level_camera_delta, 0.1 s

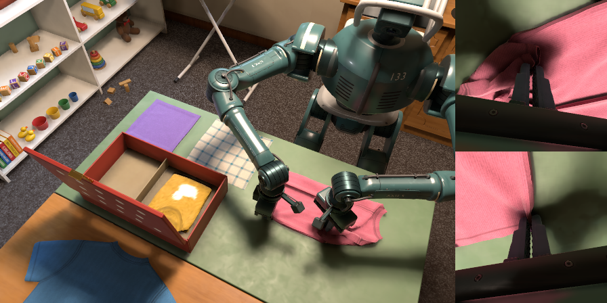R 107 932 483, 1 100 1, -41 1 -91, 5. L 276 925 441, 0 100 0, -51 0 86, 6. Base. Camera 946, -1 79 61, 100 1 0

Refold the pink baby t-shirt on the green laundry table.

R502501503500500500502 L502501496500500500495 B500500500
